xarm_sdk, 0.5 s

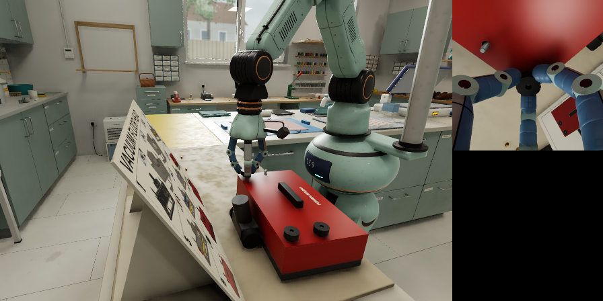R 461 183 103, 0 0 -100, 99 13 0, 19, tips 0 -16 145, 16 5 146, -15 10 146. Base. Camera 690 705 353, -30 -90 -33, -95 31 2
arm.set_servo_cartesian([460.8, 183.4, 102.8, -179.8, -0.1, 97.7])
arm.set_gripper_position(111)
arm.move_thumb(0.0, -16.1, 145.4)
arm.move_index(16.4, 5.1, 146.3)
arm.move_middle(-15.4, 10.2, 146.2)
base.move(0.0, 0.0, 0.0)

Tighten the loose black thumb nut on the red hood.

arm.set_servo_cartesian([461.8, 181.7, 103.5, -179.9, 0.1, 34.9])
arm.set_gripper_position(22)
arm.move_thumb(0.0, -6.1, 140.3)
arm.move_index(-3.7, 2.1, 136.3)
arm.move_middle(-0.2, -0.5, 137.3)
